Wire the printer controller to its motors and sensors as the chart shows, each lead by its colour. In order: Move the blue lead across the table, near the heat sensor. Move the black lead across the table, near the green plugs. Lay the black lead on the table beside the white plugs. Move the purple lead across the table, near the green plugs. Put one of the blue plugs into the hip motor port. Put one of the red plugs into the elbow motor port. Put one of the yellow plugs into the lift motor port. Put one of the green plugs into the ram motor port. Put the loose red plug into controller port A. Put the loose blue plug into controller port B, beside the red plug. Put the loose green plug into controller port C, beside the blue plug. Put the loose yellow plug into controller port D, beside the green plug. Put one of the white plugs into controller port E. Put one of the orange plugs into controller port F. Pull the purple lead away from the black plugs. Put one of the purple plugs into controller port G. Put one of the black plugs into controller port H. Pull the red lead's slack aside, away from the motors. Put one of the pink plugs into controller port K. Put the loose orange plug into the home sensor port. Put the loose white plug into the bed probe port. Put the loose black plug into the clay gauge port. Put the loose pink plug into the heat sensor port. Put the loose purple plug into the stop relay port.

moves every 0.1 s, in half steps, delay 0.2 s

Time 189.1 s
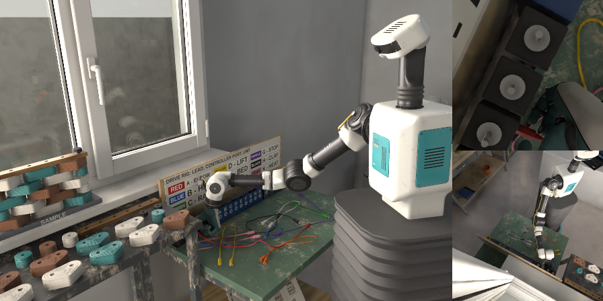C518 R462689569432563463547576544011t517528606i518566608m506543573r490541564l479539558e563632573

R540478492514462505500
R535484482519450509500
R528492470521440511500
R526494466521438511500
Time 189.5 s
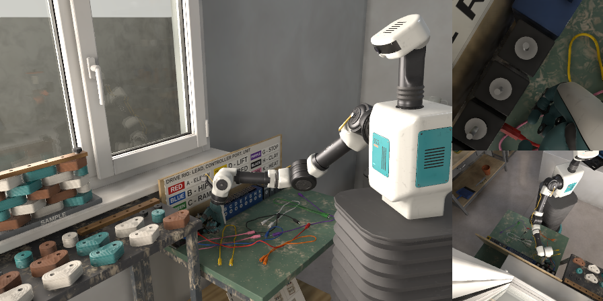C518 R469686569438564455535574557011t517529606i518566608m506543574r490541566l479539559e571635577

R526496464523438511500
R526494464523440513500
R528494462523440513500
R530494462523440513500
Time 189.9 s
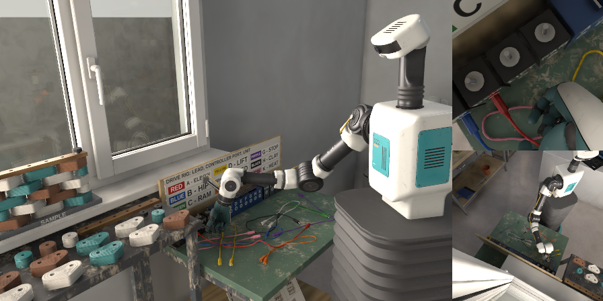C518 R474685562455568442502565576011t517529606i518566608m506543574r490541566l479539560e577638579

R530494462525440512500
R528494464525440514500
R528494464525442514500
R530496464525442514500
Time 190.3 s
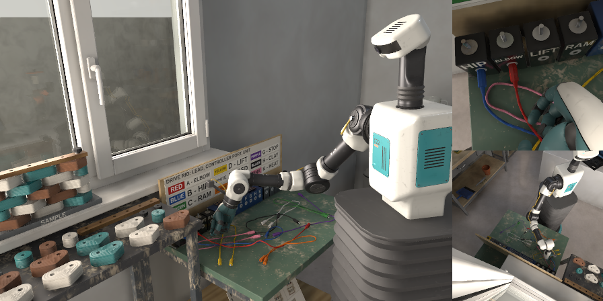C518 R481685555473575439464551578011t517529606i518566608m506543574r490541566l479539560e582640580

R530494462527442514500
R530496462527442516500
R532498462527442516500
R532500464527444516500
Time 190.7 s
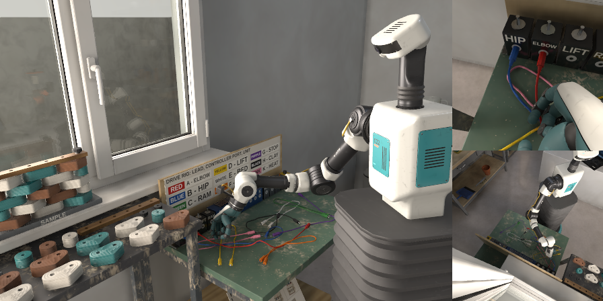C518 R487685548489584446431532564011t517529606i518566608m506543574r490541566l479539560e588642580

R532500464529446516500
R530502464527448518500
R526508464525454516500
R522514469521464515500
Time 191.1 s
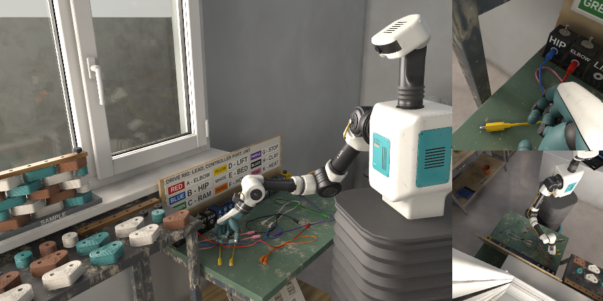C518 R493686541497592461408513537011t517529606i518566608m506543574r490541566l479539560e593644578

R516518475515474511500
R509520481506486506500
R503514490502494502500
hold
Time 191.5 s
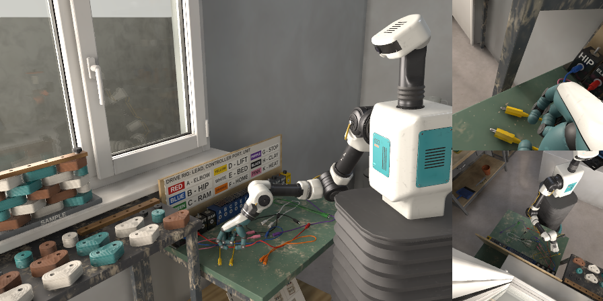C518 R497690536496596472401501516011t517529606i518566608m506543574r490541566l479539560e597647575

R502498498
hold
hold
hold
R502498498
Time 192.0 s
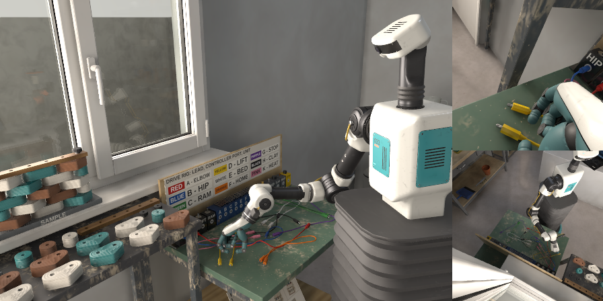C518 R497691535496596473401500514011t517529606i518566608m506543574r490541566l479539560e598647574

R500506492
R499516486
R497524484
R499526486
R499524490
R501518492
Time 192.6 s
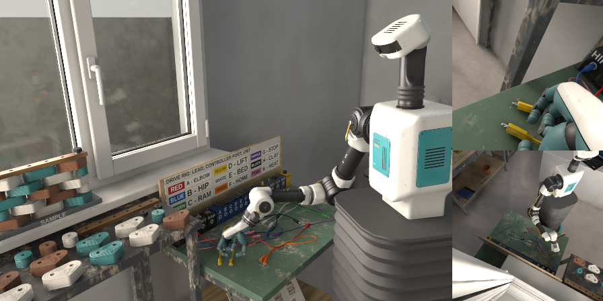C518 R496695533496596473401500514011t517529606i518566608m506543574r490541566l479539560e598649570

R500508496
hold
hold
R502498500
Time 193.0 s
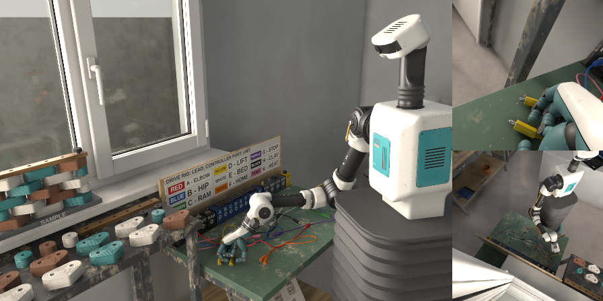C518 R496698532496596472401500515011t517529606i518566608m506543574r490541566l479539560e598650568

hold
R500498498t500505500i500495500
R496498498
R496498498i501495500
R498498500i501495500
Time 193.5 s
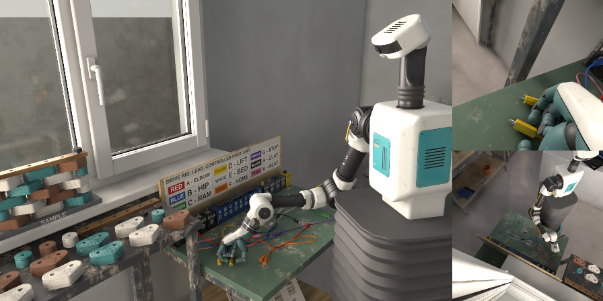C518 R496699532496596472401500515008t517531606i518563608m506543574r490541566l479539560e598650568

Ri501495500
Rt500501500i500495500
Rt501502498i500496497
Rt502512493i502489492m500500497r500500498l500501498
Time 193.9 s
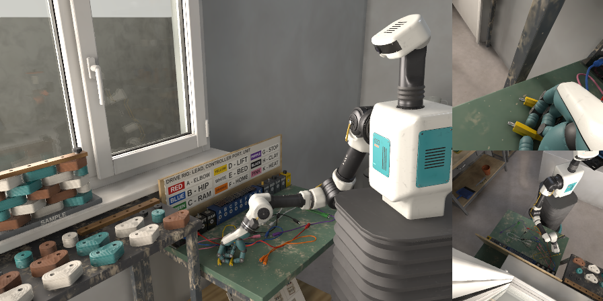C518 R495699532496596472401500515003t517533606i519558608m507543574r490541566l479539560e597650568

Rt503520488i504482487r500500497l501500497
R500496498t503521487i504482487m500500497l501500497
R500486500500502500500t503522487i504480487m500500497r500500497l501500497
R500474500498504498500m500500497r499500497
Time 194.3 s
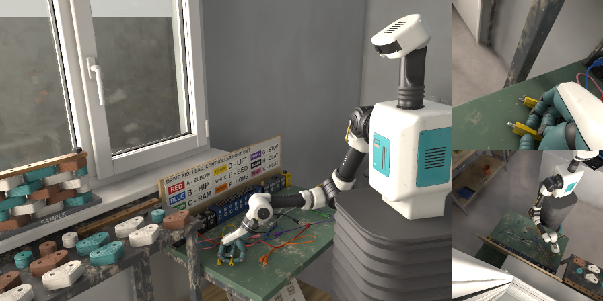C518 R495699532496596473401500515000t518535605i519556606m507543571r490541564l479539557e597650568

R498462506490514495500m500500497l500500498
R497458514483526491500m500500497r500500497l500500498
R495464522475540488500
R496472524471548484500i504479485m500500497r500501497l500501498
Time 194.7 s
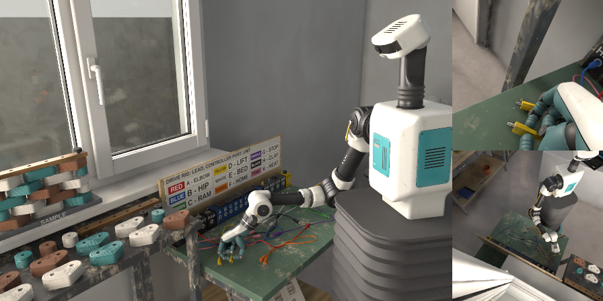C518 R495694533497595469402503521000t517536605i519556607m507543568r490540561l479539555e596648571

R496478528469554482500
R496480528471554482500
R498484528471554484500m500501498r500501498l500501499
R498484528473556484500
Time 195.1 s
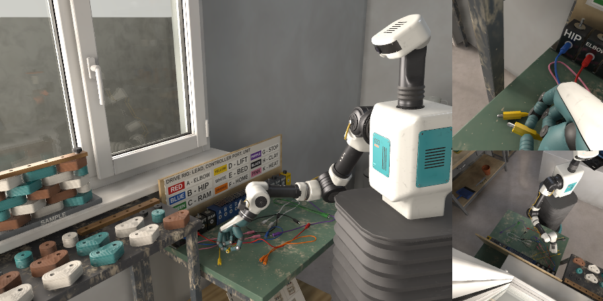C518 R494689538493588452415520549000t517536605i519556607m507543565r490541558l479540552e594645576

R500488528473556484500
R498488528473558484500
R500490528475558486500
R500488526475558486500
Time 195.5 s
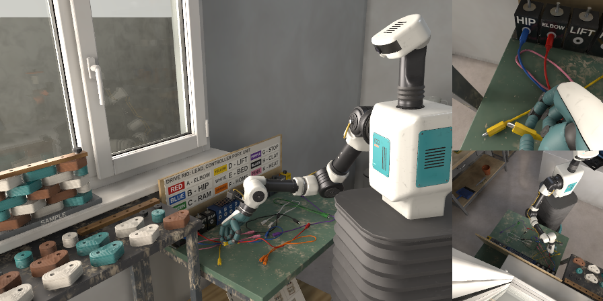C518 R493686543482578441442540571000t517536605i519556607m507544563r490542556l478541551e592643580

R500490526475558488500
R498490526475560488500
R498490528477560487500
R498490526477560489500
